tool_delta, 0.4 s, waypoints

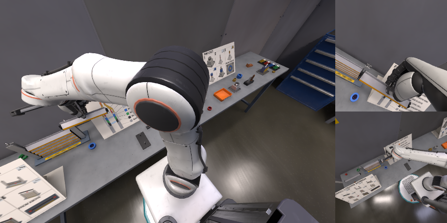R -442 505 376, 2 100 -1, -47 2 88, 0, tips 21 57 176, 33 75 178, 9 76 177, -15 61 79, -32 60 72. Base. Head -34 52. Camera 778, 0 79 62, 100 0 0

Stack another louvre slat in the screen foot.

R647519488491501496500t502517494i498490496m499491496r500500500l501500500
